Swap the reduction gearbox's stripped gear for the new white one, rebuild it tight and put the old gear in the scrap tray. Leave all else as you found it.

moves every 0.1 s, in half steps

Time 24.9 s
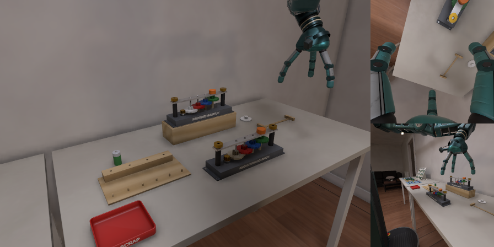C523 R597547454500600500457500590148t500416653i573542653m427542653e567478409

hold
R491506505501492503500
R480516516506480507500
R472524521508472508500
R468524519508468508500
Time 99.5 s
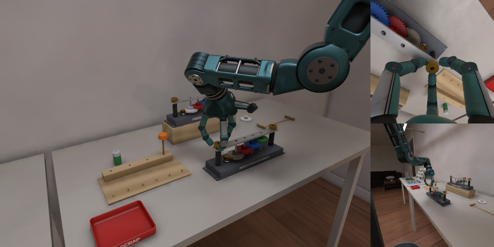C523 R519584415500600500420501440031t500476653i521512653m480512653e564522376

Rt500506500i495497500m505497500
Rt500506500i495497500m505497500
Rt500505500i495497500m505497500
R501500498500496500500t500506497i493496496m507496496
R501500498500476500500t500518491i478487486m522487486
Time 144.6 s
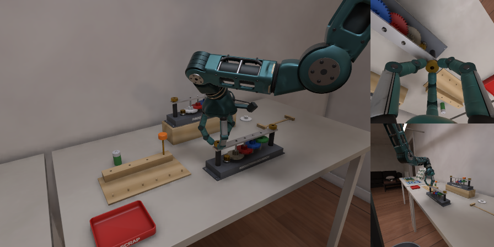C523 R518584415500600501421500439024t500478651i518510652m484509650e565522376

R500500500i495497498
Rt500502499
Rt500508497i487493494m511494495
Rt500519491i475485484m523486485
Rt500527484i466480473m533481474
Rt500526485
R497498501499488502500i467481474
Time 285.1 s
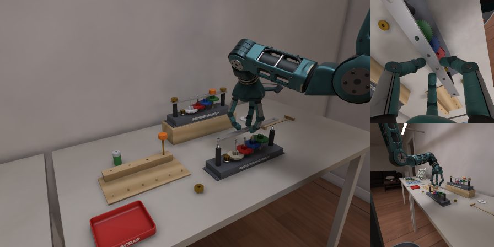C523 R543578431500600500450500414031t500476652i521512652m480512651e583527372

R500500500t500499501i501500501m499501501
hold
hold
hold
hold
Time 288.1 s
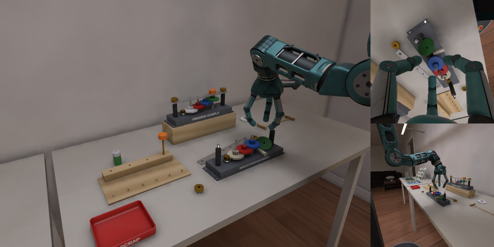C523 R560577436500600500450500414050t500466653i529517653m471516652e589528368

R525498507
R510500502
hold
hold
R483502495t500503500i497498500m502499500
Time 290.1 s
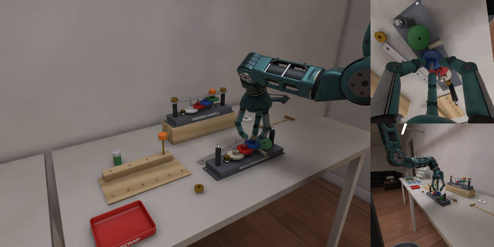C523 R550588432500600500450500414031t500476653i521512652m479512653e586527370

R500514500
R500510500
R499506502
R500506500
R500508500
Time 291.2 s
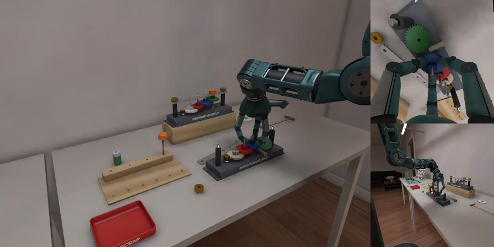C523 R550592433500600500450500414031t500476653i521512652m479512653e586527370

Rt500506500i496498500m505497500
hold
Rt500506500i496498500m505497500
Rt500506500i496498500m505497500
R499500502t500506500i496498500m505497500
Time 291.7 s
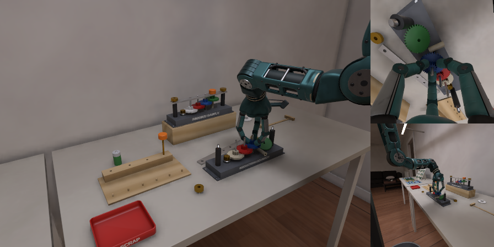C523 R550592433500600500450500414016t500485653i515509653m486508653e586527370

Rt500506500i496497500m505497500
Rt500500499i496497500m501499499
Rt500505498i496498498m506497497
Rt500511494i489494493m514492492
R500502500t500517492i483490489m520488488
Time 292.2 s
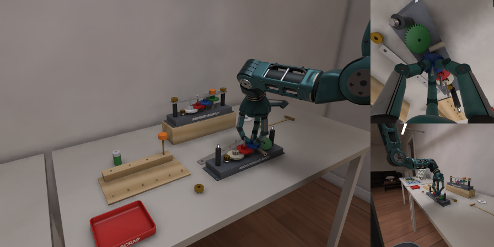C523 R550592433500600500450500414011t500487653i512507652m487507653e586527370

Rt500513494i487492492m517490490
hold
hold
R500498500
R500496500
R500494500
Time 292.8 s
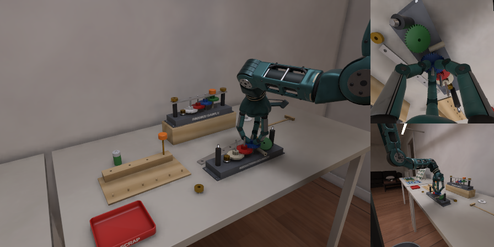C523 R550592433500600500450500414011t500488653i512507652m487507653e586527370

R500494500
R500494500
R500492500
hold
hold
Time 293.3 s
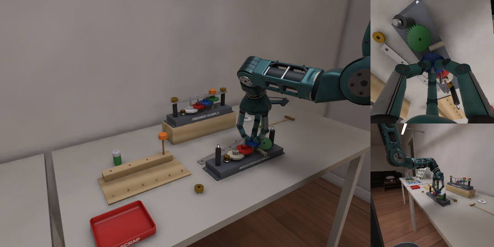C523 R550590433500600500450500414011t500488653i512507652m487507653e586527370

hold
R500494500
R500490500
R500486500
R500484500
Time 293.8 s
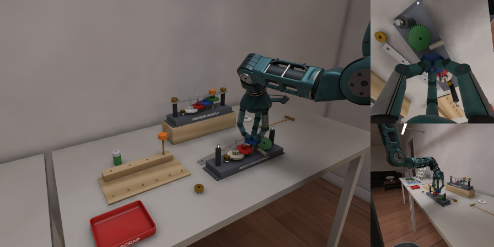C523 R550588433500600500450500414011t500488653i512507652m487507653e586527370

R500486500
R500486500
R498484499i487494493m517489489
R500484500
R500486500i487494493m517489489
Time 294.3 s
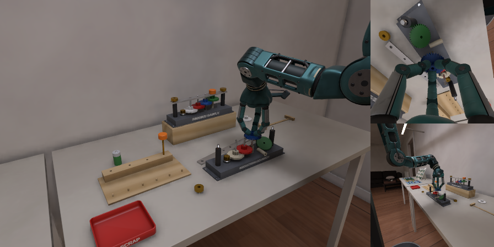C523 R550584433500600500450500414011t500488653i512507652m487507653e586527370

R500486500i487494493m517489490
R500486500i487494493m517489490
R500486500i487494493m517489490
R500486500i487494493m517489490
R500484500t499512494i487494493m517489489
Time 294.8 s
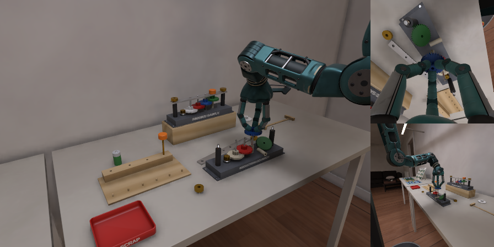C523 R550580433500600500450500414011t500488653i512507652m487507653e586527370

R500484500t499512494i487494493m517489489
R500488500t499512494i487495493m517489489
R499492502t499512494i487495493m517489489
Rt499512494i487495493m517489490
R500500500t499512494i487495493m517489490
Rt499512494i487495494m517489490
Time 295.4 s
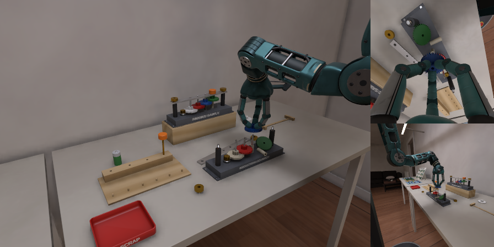C523 R550578433500600500450500414011t500488653i512507652m487507653e586527370

R504500500t499512494i487495493m517489489
R531500504t499512494i487495493m517489489
R560500512t499512494i487495493m517489489
R574500514t499512494i487495493m517489489
R575498512t499512494i487495493m517489489
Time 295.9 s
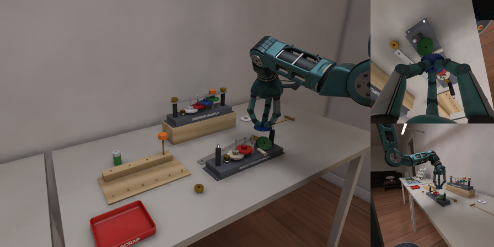C523 R560578435500600500450500414011t500488653i512507652m487507653e590528367

R574500510t499512494i487495493m517489489
R573500512t499512494i487495493m517489489
R573502513i487495493m517489489
R573504513i487495493m517488489
R573510512t499512493i487495493m517488489
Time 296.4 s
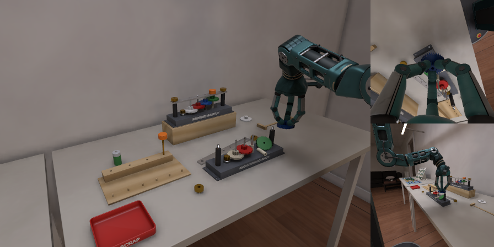C523 R580578439500600499450499414011t500488653i512507652m487507653e593528362

R570514510t499512494i487495494m517488489
R568518509t499513494i486495493m518488489
R565520510t499514493i484494491m520487487
R565520510t499516491i482493489m521486485
R565522510t499516491i481492489m522485485
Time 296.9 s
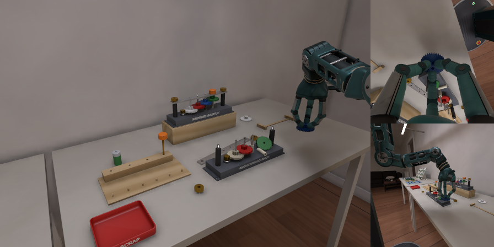C523 R598583441500600499450499414010t500488653i512507652m488507653e593528361

R553534509t499516491i481492489m522485485
R536546507t499516491i482493490m522485485
R528550505t499516491i482493490m522485485
R525550507t499516491i482493490m522485485
R516542504t499516491i481493489m522485484
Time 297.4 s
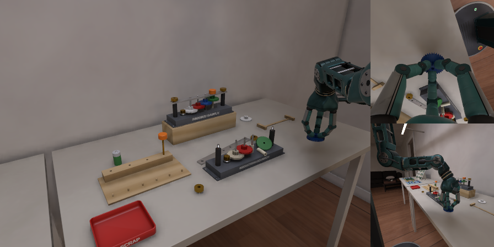C523 R608593443500600499450499414010t500488652i512507651m487507653e593528364

R506536501t499516492i481493490m522485485
R500532500t499513493i485495492m519487487
R500528500t499511494i488497494m517488489
R500520500t499511494i488497494m517488489
R500512500t499511494i488497494m518488488
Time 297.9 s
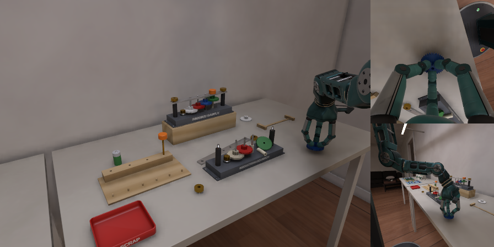C523 R610603444500600500450500414011t500488652i512507652m487507653e593528366

R500508500t499511494i488496494m518488488
R500506500t499511494i488496494m518488488
R500506500t499511494i488496494m518488488
R498506499t499512494i488497494m518488488
R498504499t499512494i488497494m518488488
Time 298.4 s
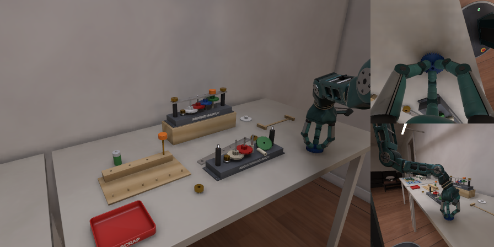C523 R610605444500600500450500414011t500488652i512507652m488507653e593528366

Rt499511494i488497494m518488488
Rt499511494i488497494m518487488
Rt499511495i488497495m518487488
Rt499511495i488497495m518487488
Rt499511495i488497495m518487488
Rt499509496i491497496m514490492
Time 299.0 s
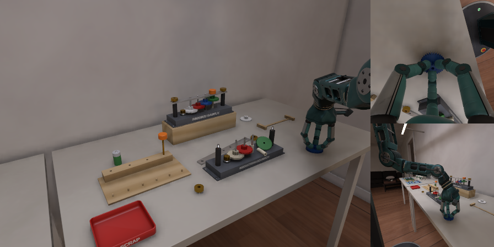C523 R610605444500600500450500414011t500488652i513507652m488507653e593528366

Rt500503499i497499499m505497498
Rt500499500i501500500m499500500
Rt500499500i501501500
Rt500498499i502501499m499501499
Rt500498499m499501499
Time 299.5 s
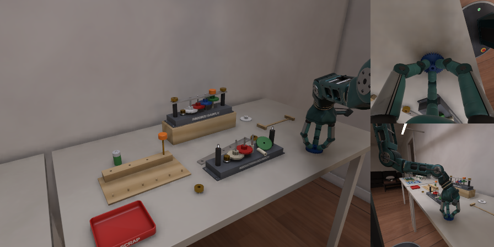C523 R610605444500600500450500414015t500485653i514508652m486508653e593528366

Rt500493499i505503500m495503499
Rt500491500i508504501m493504500
Ri506503501
Rm497502500
hold
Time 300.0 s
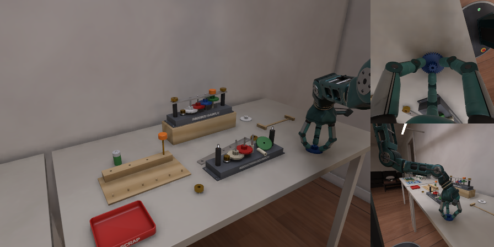C523 R610605444500600500450500414032t500476652i521512652m479512653e593528366

hold
R501480498
R501462498
R500458500
R498458499
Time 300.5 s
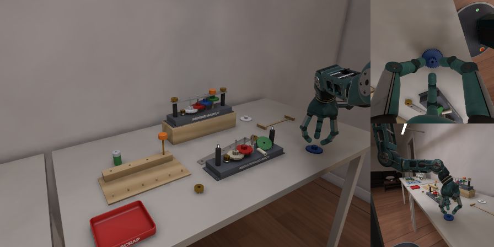C523 R610598444500600500450500414032t500476652i521512652m479512653e593528364

R486450496
R472442495
R466440494
R462444492
R448460489
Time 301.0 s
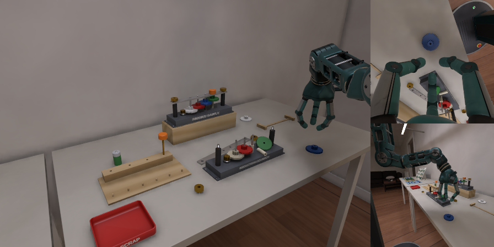C523 R601583442500600500450500414032t500476652i521512652m479512653e593528361

R434478487
R427486487
R425488488
R425488488
R426488486
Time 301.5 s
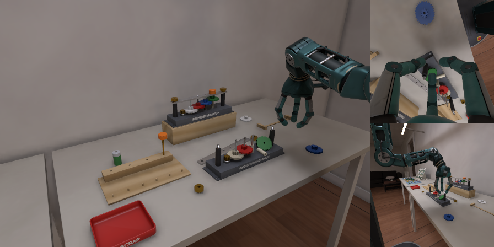C523 R581579438501600500450501414032t500476652i521512652m479512653e593528360

R426492484
R425500483
R425504483
R425504483
R425502483
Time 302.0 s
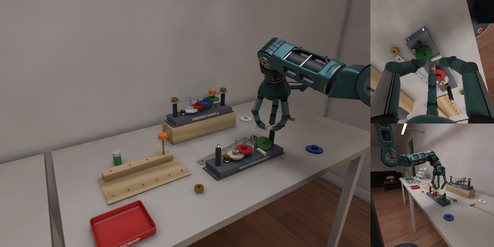C523 R561579433501600500450501414032t500476652i521512652m479512653e592528364

R425502483
R426502484
R428502485
R449508487
R471512492
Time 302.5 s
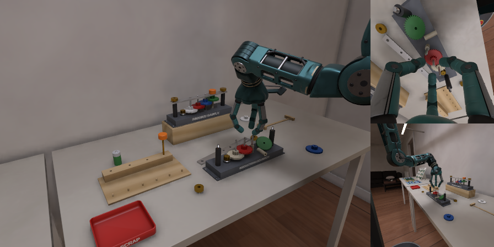C523 R544580429501600500450500414032t500476652i521512652m479512653e585527370

R483514495
R484514496
hold
hold
R500500500
hold
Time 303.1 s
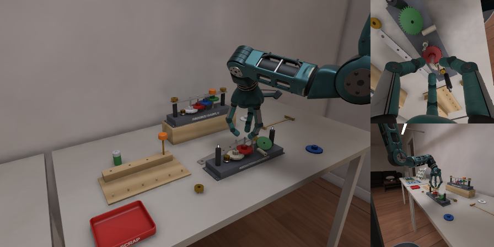C523 R542582428500600500450500414032t500476652i521512652m479512653e583527371

R500502500t500501500i499499500m501499500
R500510500t500501500i499500500m501500500
R500518500t500500501
R500522500t500499500
R500522500t500501500i499500500m501499500
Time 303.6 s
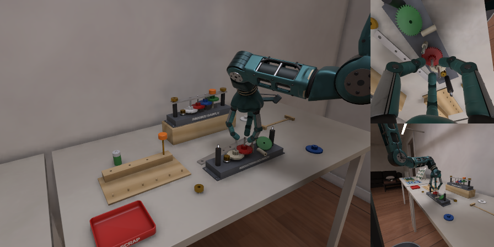C523 R542586428500600500450500414031t500476653i521512652m480512653e583527371

R500522500t500501500m501500500
R500520500t500501500
R500522500
R500522500
R500516500
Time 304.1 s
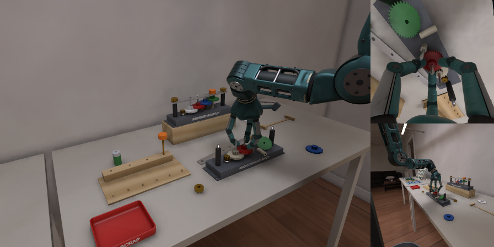C523 R542592428500600500450500414029t500477653i520512652m480511652e583527371

R500510500
R499506502
R500506500
R500508500
R501508498
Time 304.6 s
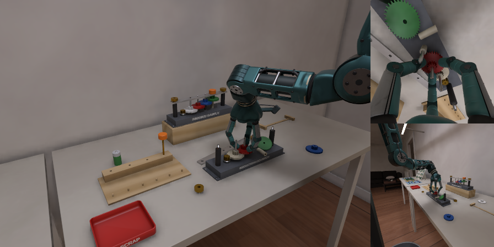C523 R542594428500600500450500414029t500477653i520512652m480511652e583527371

hold
hold
Rt500504500i497498500m503498500
Rt500505500i496498500m504498500
Rt500505500i496498500m504498500
Rt500505500i496498500m504498500
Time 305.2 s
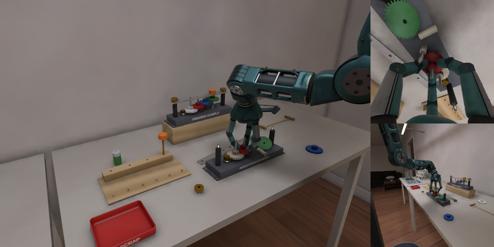C523 R542594428500600500450500414021t500482652i517510652m483510652e583527371

Rt500505500i496498500m504498500
Rt500505500i496498500m504498500
Rt500499500i496498500m504498500
Rt500499500i500500499m504497500
R500500500t500506498i494497497m505497497
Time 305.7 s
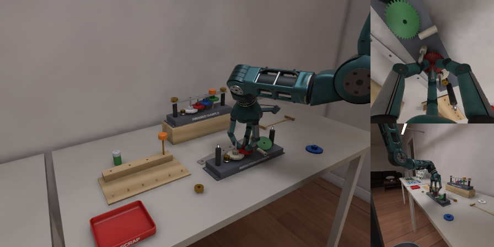C523 R542594428500600500450500414014t500485653i514508653m487507653e583527371

R500498500t500513494i487492492m513493492
R500494500t500516492i482490489m517490488
R500492500t500512494i485492492m514492492
R500490500
R500492500m513493492
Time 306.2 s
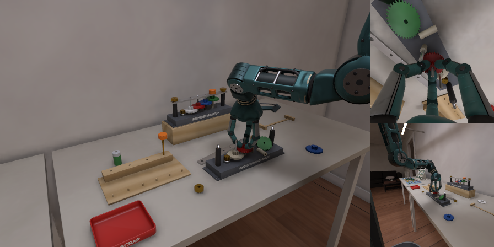C523 R542593428500600500450500414011t500486652i513507652m489507652e583527371

hold
R500498500
Rt500512494i485492492m514492492
Ri485492491m515492491
Rt500513493i484492491
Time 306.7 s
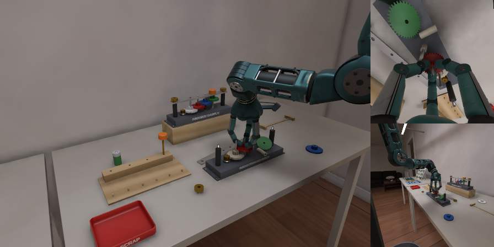C523 R542592428500600500450500414011t500486652i513507652m489507652e583527371

R500494500i484491491m515492491
R500486500t500514493i483491490m516491490
R501482498i483491490
R501482498i483491490m517491490
R500484500t500515492i482491489
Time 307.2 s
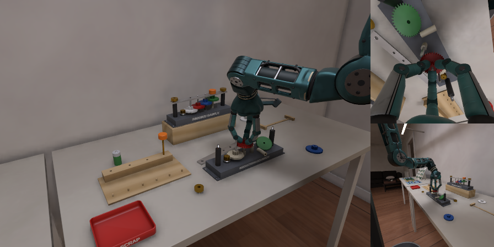C523 R542588428500600500450500414011t500487652i513507652m489507652e583527371

R500484500i482491489m517491489
R500484500i481491489m518491489
R500484500t500516492i481490489m518490489
R500484500i481490488m518490488
R502484501t500516491i480490488m519490488
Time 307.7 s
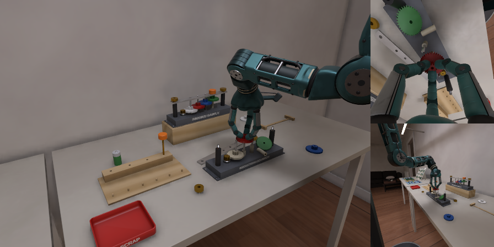C523 R542584428500600500450500414011t500487652i512507652m489507652e583527371

R502484501i480490488m519490488
R500484500i480490488m519490488
R500482500i480491488m519490488
R500482500i480491488m519490488
R499484502i480491488m519490488
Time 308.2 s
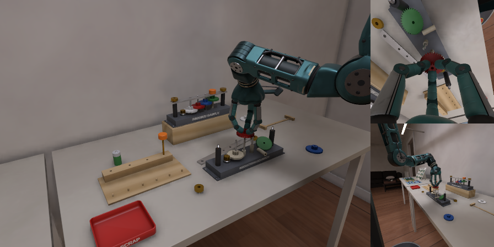C523 R542579428500600500450500414011t500487652i512507652m489507652e583527371

R499486502i480491488m519490488
R500490500i480491488m519490488
Ri480491488m519490488
Ri480491488m519491488
R500500500i480491488m519491488
R504500502i480491488m519491488
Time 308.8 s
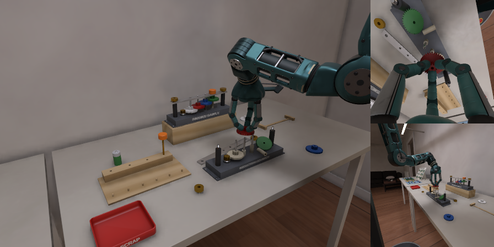C523 R542578428500600500450500414011t500487652i512507652m489507652e583527371

R527500514i480491488m519491488
R554500525i480491488m519491488
R568500529i480491488m519491488
R570500530i480491488m519491488
R570500530i480492488m519491488
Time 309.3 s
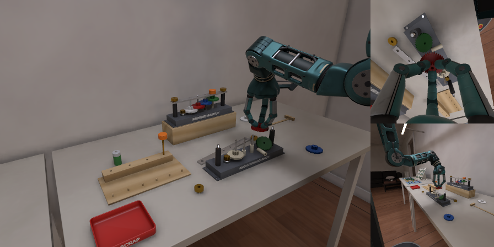C523 R557578435500600499450499414011t500487652i512507652m489507652e588528369

R568498529i480492488m519491488
R568500529i480492488m519491489
R568500529i480492488m519491489
R568500529i480492488m519491489
R568502529i480492488m519491488
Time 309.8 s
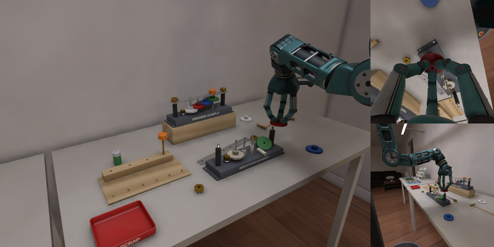C523 R575578443500600499450499414011t500487652i512507652m488507652e591528367

R566510535i480492488m519491488
R562516539i480492488m519491488
R560518543i479492488m519491488
R561520541t500517491i479492488m519491488
R560520543i479492488m519491488
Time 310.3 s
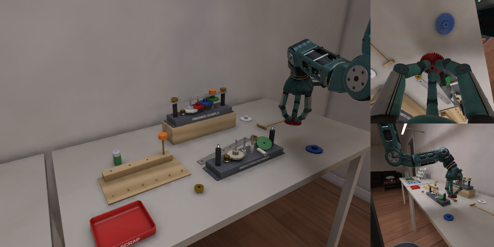C523 R592583454500600499450499414010t500487652i512507652m488507652e591527373

R559522540i479493488m519491488
R546532530i479493488m519491488
R528544521i479493488m519491489
R520550515i479493488m519491489
R518550514i479493488m519491488
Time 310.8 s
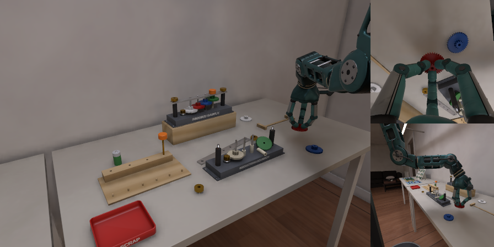C523 R602593461500600499450499414010t500487652i512507652m488507652e593526380

R512544507i479493488m519491488
R504534502i479493488m519491488
R498530499i479493488m519491488
R498528499i479493488m519492488
R500522500i479493489m519492489
